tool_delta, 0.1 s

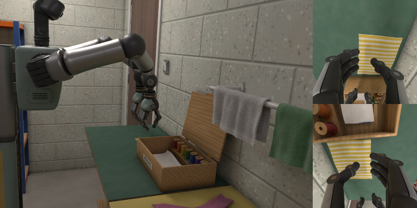R -10 386 1340, 5 100 6, -95 7 -32, 25, tips 0 -22 145, 23 21 147, 0 21 147, -23 21 147. L -62 385 1493, 8 100 -1, 94 -7 34, 28, tips 0 23 145, 23 -22 146, 0 -22 146, -23 -21 146. Base. Camera 527, 1 20 98, 100 -6 0

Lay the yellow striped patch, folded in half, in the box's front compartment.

R500498501500500500501t500500500i500501500m500501500r500501500 L501502501500500500503t500502500i500498500m500498500r500498500 B500500500
